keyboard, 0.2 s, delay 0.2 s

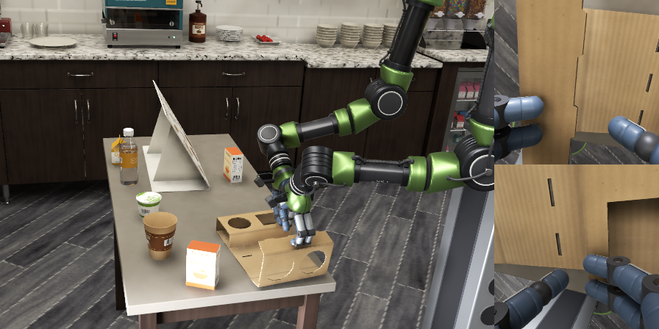R 157 744 1409, 13 94 -32, -36 35 87, 12, tips 0 -15 146, 12 14 146, -12 14 146. L 155 699 1232, -2 100 2, -38 -3 92, 47, tips 0 32 129, 12 -32 130, -12 -32 130. Base. Camera 811, 2 38 92, 100 -6 0

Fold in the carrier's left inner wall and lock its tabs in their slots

R> z33 L> a10 r6 w18 i2 j1 x3 index 0 0 1 middle 0 1 1
